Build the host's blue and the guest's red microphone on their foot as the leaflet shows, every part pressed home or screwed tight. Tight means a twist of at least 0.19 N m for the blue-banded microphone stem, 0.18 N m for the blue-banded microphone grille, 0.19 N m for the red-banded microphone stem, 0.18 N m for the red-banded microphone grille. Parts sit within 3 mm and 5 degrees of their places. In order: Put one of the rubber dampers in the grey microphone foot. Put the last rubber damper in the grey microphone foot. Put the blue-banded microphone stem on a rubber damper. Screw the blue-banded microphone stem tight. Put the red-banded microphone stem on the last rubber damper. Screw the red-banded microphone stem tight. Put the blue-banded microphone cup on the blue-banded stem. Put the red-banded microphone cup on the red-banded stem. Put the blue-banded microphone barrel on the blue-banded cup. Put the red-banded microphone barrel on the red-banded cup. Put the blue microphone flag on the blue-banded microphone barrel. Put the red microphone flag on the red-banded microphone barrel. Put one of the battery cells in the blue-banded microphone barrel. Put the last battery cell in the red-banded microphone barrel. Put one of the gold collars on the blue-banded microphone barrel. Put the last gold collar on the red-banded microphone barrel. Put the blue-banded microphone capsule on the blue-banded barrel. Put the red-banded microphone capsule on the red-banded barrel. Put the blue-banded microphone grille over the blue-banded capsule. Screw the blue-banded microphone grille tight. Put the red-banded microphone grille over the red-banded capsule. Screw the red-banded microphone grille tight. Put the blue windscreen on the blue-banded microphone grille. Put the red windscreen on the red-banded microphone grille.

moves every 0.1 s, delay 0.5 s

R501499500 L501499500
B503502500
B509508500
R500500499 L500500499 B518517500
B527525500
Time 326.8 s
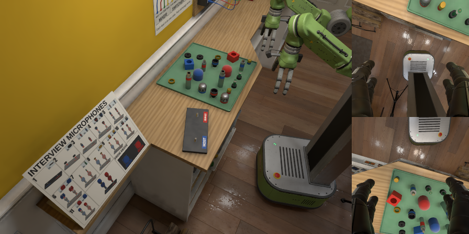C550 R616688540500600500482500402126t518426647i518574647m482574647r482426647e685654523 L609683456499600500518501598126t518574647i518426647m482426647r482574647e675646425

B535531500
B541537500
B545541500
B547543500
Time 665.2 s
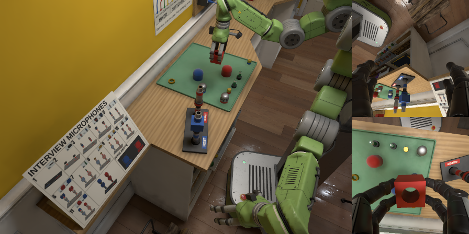C550 R545678491501600501469501405046t519469646i518531646m482531646r482469646e615643485 L547696321483587546407500464126t518574647i518426647m482426647r482574647e599646358

R483499461499493501500
R485499465499495501500
R487499469499497501500
R490500475
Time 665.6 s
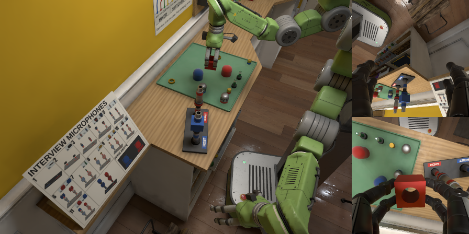C550 R536674473501600501482501402046t519469646i518531646m482531646r482469646e606639480 L547696321483587546407500464126t518574647i518426647m482426647r482574647e599646358

R492502480
R495506487
R498509493
R500508498
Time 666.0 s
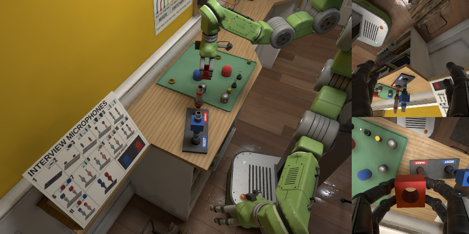C550 R529673456501600501490501400046t519469646i518531646m482531646r482469646e597638473 L547696321483587546407500464126t518574647i518426647m482426647r482574647e599646358

R501505500
hold
hold
hold
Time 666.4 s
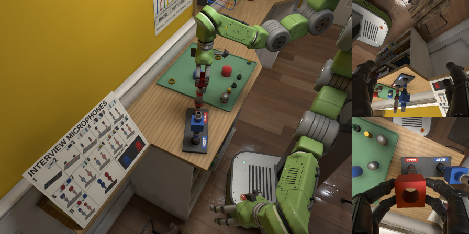C550 R525675448501600501491501400046t519469646i518531646m482531646r482469646e594641470 L547696321483587546407500464126t518574647i518426647m482426647r482574647e599646358

hold
hold
R502499502
hold
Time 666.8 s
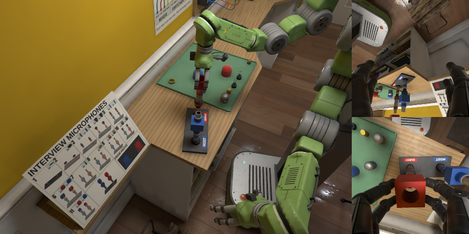C550 R525677447500600500491500400046t519469646i518531646m482531646r482469646e594642470 L547696321483587546407500464126t518574647i518426647m482426647r482574647e599646358

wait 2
R501502501
R501506502
R501508502
R500508501e501501501
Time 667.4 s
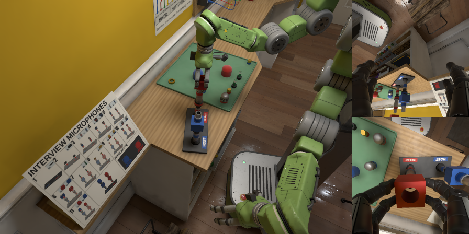C550 R525677448500600500491500400046t519469646i518531646m482531646r482469646e594642471 L547696321483587546407500464126t518574647i518426647m482426647r482574647e599646358

R501507501
R502507501
R502506501
R501504501
R501502501
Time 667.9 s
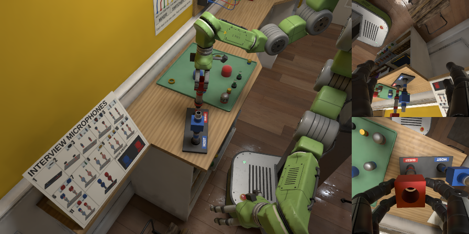C550 R525680448500600500491500400046t519469646i518531646m482531646r482469646e594643471 L547696321483587546407501464126t518574647i518426647m482426647r482574647e599646358

hold
hold
hold
R501500501t500519494m500474492
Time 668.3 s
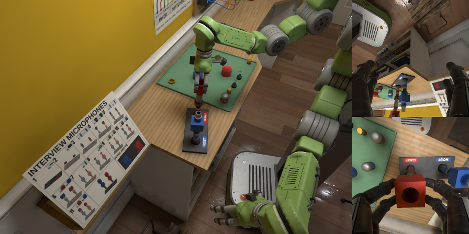C550 R525683448500600500491500400046t519469646i518531646m482531646r482469646e595645471 L547696321483587546407500464126t518574647i518426647m482426647r482574647e599646358

R501501500
R501502500
hold
R501501501
R502502501
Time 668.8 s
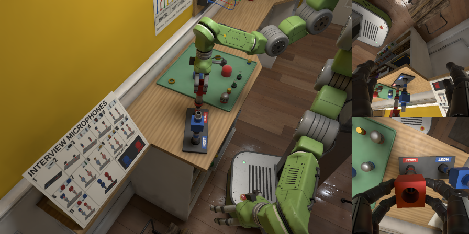C550 R525684448500600500491500400046t519469646i518531646m482531646r482469646e595645471 L547696321483587546407500464126t518574647i518426647m482426647r482574647e599646358

R502503501
R501503501
R501503501
R501504501
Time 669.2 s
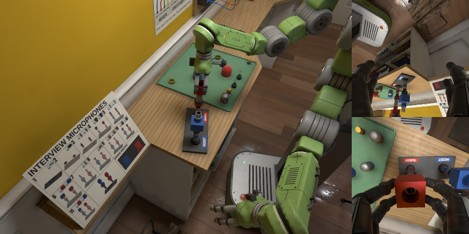C550 R525685448500600500491500400046t519469646i518531646m482531646r482469646e595645471 L547696321483587546407500464126t518574647i518426647m482426647r482574647e599646358

R501505500
R501505500
R501505501
R502505502
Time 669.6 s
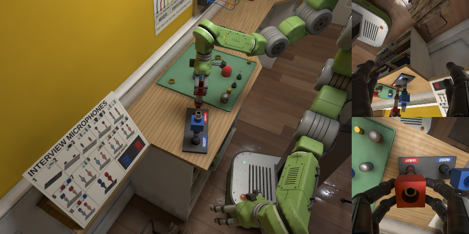C550 R525686448500600500491500400046t519469646i518531646m482531646r482469646e595646471 L547696321483587546407500464126t518574647i518426647m482426647r482574647e599646358

R502505501
R501505500
R501505500
R502505501
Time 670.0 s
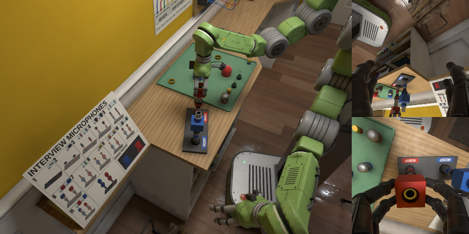C550 R525689448500600500491500400046t519469646i518531646m482531646r482469646e595648471 L547696321483587546407500464126t518574647i518426647m482426647r482574647e599646358

R502505501
R501505501
R501505501
R501504501
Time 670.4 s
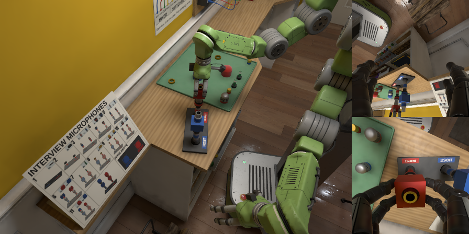C550 R525691448500600500491500400046t519469646i518531646m482531646r482469646e596649471 L547696321483587546407500464126t518574647i518426647m482426647r482574647e599646358

R501504501
R501505501
R501505501
R501505501
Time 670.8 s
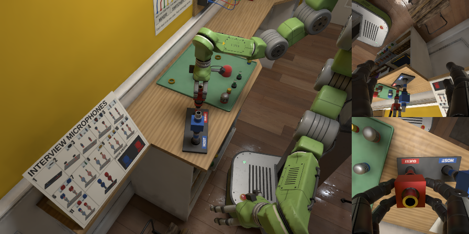C550 R525694448500600500491500400046t519469646i518531646m482531646r482469646e596650471 L547696321483587546407500464126t518574647i518426647m482426647r482574647e599646358

R501505501
R501504501
R501504501
R502504501
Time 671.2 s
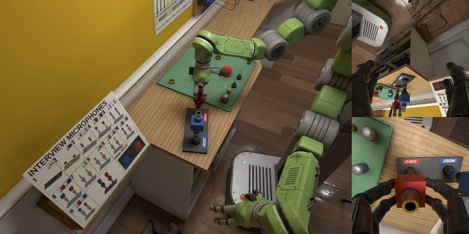C550 R525696448500600500491500400046t519469646i518531646m482531646r482469646e596651471 L547696321483587546407500464126t518574647i518426647m482426647r482574647e599646358

R502504500
R502503500
R501502501
R501502501
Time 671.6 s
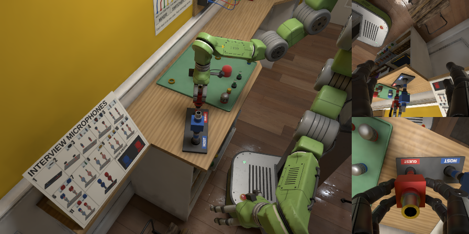C550 R525699448500600500491500400046t519469646i518531646m482531646r482469646e597651472 L547696321483587546407500464126t518574647i518426647m482426647r482574647e599646358

R501502501
R502502501
R502503501
hold
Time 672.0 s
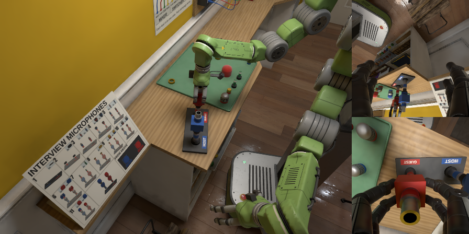C550 R525700448500600500491500400046t519469646i518531646m482531646r482469646e597652472 L547696321483587546407500464126t518574647i518426647m482426647r482574647e599646358

R501499501
hold
R501500501
hold
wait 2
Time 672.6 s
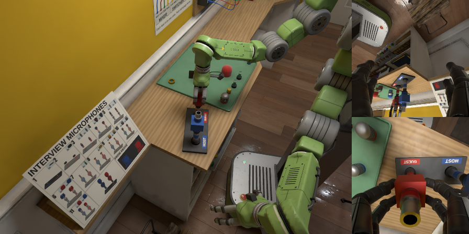C550 R525701448500600500491500400046t519469646i518531646m482531646r482470646e597652472 L547696321483587546407500464126t518574647i518426647m482426647r482574647e599646358

Rt500514496i500480495m500480495r500520495
Rt500505499i500493499m500493499r500507499
Rt500499500i500501500m500501500r500499500
Rt500499500i500501500m500501500r500499500
Rt500498500i500501500m500501500r500499500
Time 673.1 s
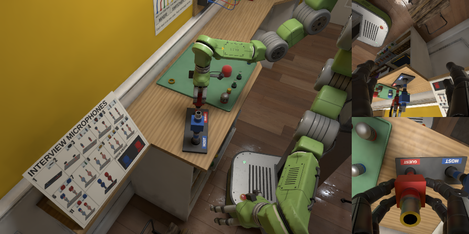C550 R525701448500600500491500400048t519468646i518532646m482533647r482468647e597652472 L547696321483587546407500464126t518574647i518426647m482426647r482574647e599646358

Rt500498500i500502500m500502500r500498500
Rt500494500i500505500m500505500r500494500
Rt500493500i500508500m500508500r500491500
Ri500506500m500506500r500493500
hold
Rr500499500
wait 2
R501494501e498505499
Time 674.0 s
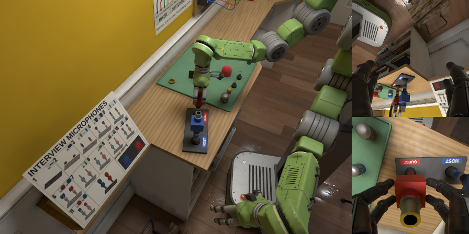C550 R525701448500600500491500400062t519461646i518539646m482539647r482461647e597652472 L547696321483587546407500464126t518574647i518426647m482426647r482574647e599646358

R502489500
R501484500
R501479501
R502475501
R502471501
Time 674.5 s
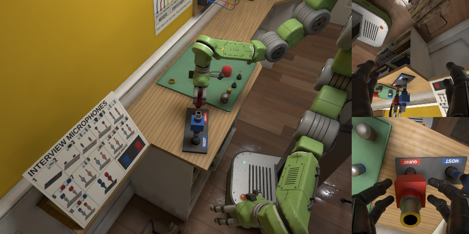C550 R525700448500600500491500400065t519460646i518541646m482541646r482459647e597653472 L547696321483587546407500464126t518574647i518426647m482426647r482574647e599646358

R504468505
R509470512
R517483524
R526498535
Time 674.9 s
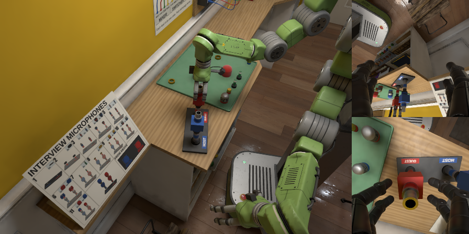C550 R525692448500600500491500400065t519460646i518541646m482541646r482459647e596651471 L547696321483587546407500464126t518574647i518426647m482426647r482574647e599646358

R531507541
R531510542
R531513540
R530518537
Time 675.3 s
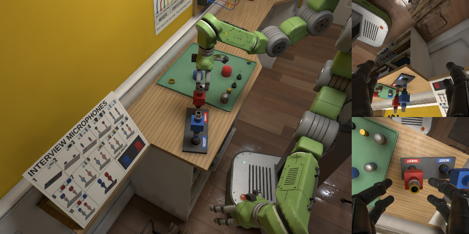C550 R528680453500600500491500400065t519460646i518541646m482541646r482459647e598646473 L546696321483587546407501464126t518574647i518426647m482426647r482574647e599646358

R530523535e534509509 Le500501500
R530526533
R530527532
R530527532
